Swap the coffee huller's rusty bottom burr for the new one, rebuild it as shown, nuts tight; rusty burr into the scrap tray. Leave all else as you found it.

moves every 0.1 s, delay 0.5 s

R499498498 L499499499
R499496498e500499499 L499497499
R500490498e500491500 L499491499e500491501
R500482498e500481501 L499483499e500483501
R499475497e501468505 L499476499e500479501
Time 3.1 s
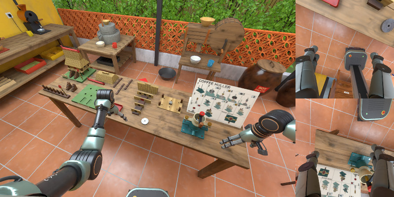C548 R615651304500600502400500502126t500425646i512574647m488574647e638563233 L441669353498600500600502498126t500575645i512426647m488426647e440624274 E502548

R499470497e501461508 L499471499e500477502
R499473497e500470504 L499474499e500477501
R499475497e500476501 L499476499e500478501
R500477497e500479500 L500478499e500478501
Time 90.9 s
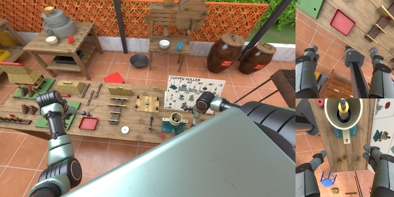C558 R571682323503600499515500599093t500445646i512554647m488554647e618592271 L390666314498600499590502544126t500575645i512426647m488426647e426620244 E474557

R494507499
R498504499
R501502499500499500500
hold
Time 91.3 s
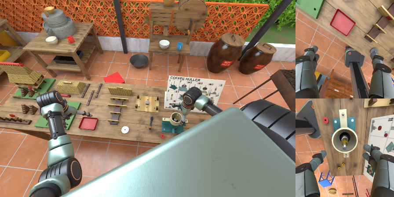C558 R554679327503600499510501600093t500444646i512554647m488554647e601613266 L390666314499600499590502544126t500575645i512426647m488426647e426620244 E474557

hold
hold
R500507498
R500514497
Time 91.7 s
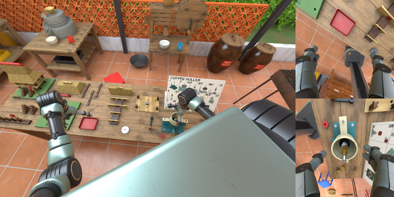C558 R550682328503600499509501600093t500444646i512554647m488554647e594618264 L391666314499600499590502544126t500575645i512426647m488426647e426620244 E474557

R501514498
R501510499
R500507500
R500504500
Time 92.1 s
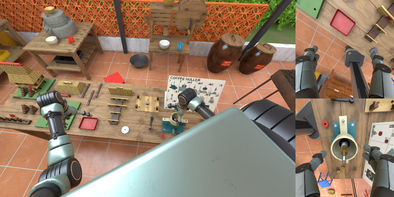C558 R550683328503600499508501600093t500444646i512554647m488554647e594618264 L390666314499600499590502544126t500575645i512426647m488426647e426620244 E474557

hold
hold
Rt500505500i500496500m500497500
Rm500496500
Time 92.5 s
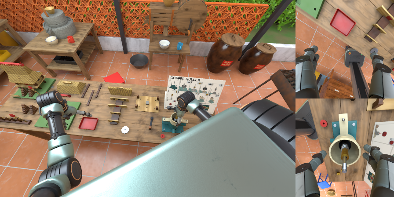C558 R550689328503600499509501600093t500444646i512554647m488554647e591620263 L390666314499600499590502544126t500575645i512426647m488426647e426620244 E474557

Ri500496500
Rt500503500i500496500m500496500
Ri500495500m500496500
Rm500496500
Rt500502500i500495500m500496500
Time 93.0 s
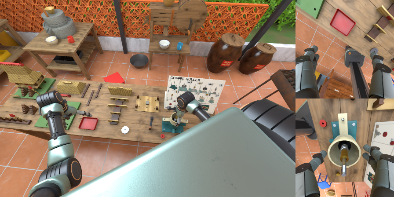C558 R550689328503600499508501600090t500446646i512553647m488553647e590620262 L390666314499600499590502544126t500575645i512426647m488426647e426620244 E474557

Rt500503500i500495500m500496500
Rt500503500i500495500m500495500
Rt500503500i500495500m500495500
Rt500499500i500495500m500495500
Ri500500499m500495500
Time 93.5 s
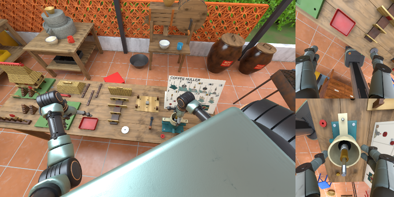C558 R550689328503600499508501600081t500450646i512547647m488548647e590620262 L390666314499600499590502544126t500575645i512426647m488426647e426620244 E474557

Rt500501500i500499500m500499500
Rt500513499i500493499m500493499
R500499498t500524497i500484498m500486498
Rt500531494i500478496m500479496
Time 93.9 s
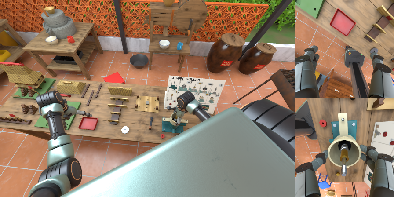C558 R550689328503600499508501600074t500452646i512543647m488543647e590620262 L390666314499600499590502544126t500575645i512426647m488426647e426620244 E474557

Rt500529495
R500498499t500530494i500475496m500476496
R500493499
R500486500
R500476500i500476496m500477496
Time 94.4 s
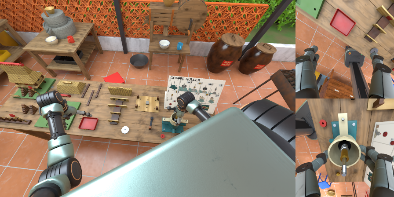C558 R551690328503600499508501600070t500454645i512541646m488541647e590620262 L390666314499600499590502544126t500575645i512426647m488426647e426620244 E474557

R499466499
R499459498
R499459498
R500462498
R500466498
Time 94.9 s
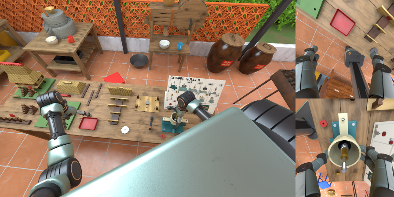C558 R551687328503600499509501600069t500455645i512541646m488540647e592619263 L390666314499600499590502544126t500575645i512426647m488426647e426620244 E474557

R500475498
R500483498
R500489498
R500494498
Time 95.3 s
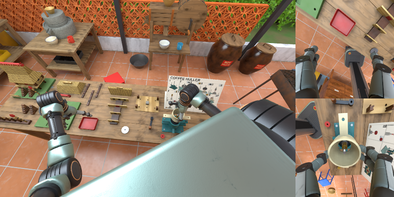C558 R550671328503600499508501600069t500455645i512541646m488540647e600613268 L390666314499600499590502544126t500575645i512426647m488426647e426620244 E474557

R500497498
hold
R500498499
hold
